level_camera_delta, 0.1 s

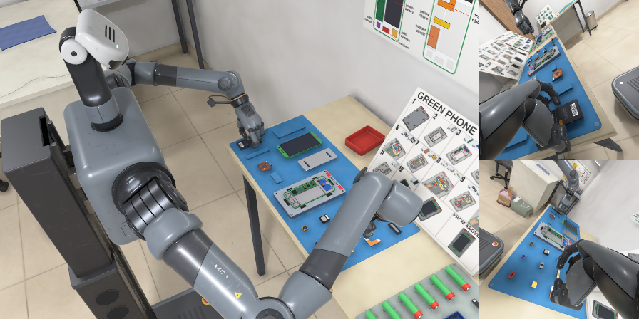R 203 871 648, 0 100 1, -27 -1 96, 9, tips 17 28 107, 25 64 109, 6 44 75, -13 40 67. L -68 973 1113, 0 100 0, -59 0 80, 25, tips 17 -18 108, 26 -75 109, 6 -44 75, -13 -40 67. Base. Camera 981, -7 69 72, 99 11 0

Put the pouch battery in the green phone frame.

R500500500500500500501t500500500i500500500m500500500r500500500 L500500500500500500493t500495500i499505500m500500500r500500499 B500500500
